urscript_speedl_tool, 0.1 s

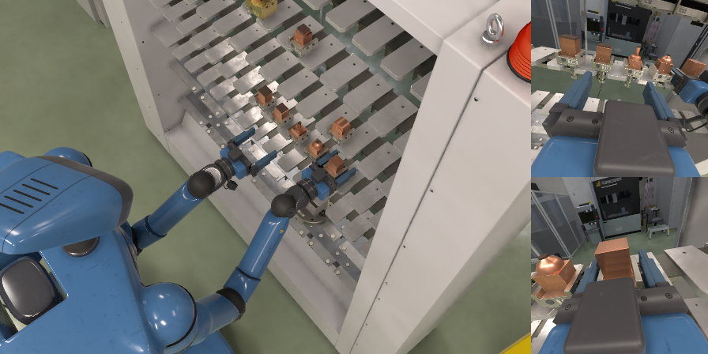R 196 1475 867, 78 0 62, 62 0 -78, 66. L -41 1468 934, 78 0 62, 62 0 -78, 94. Base. Camera 2596, -2 87 49, 100 2 0

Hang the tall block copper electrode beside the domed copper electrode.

speedl(in_tool([0.012, 0.001, -0.080, 0.00, 0.00, 0.00]), a=5) # right
rq_move(75) # right
speedl(in_tool([0.000, 0.000, 0.000, 0.00, 0.00, 0.00]), a=5) # left
rq_move(0) # left
set_base([0.000, 0.000, 0.00])
